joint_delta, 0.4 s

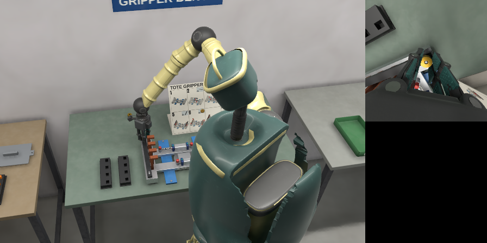R joints 111 17 32 99 110 38 45, 729 -104 93, 0 0 -100, 28 -96 0, 23. Torso joints 835. Base. Camera -453 759 1568, 52 -51 -68, -69 -72 2

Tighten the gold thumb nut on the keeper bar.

R526453444501561448956492 T501 B500500500
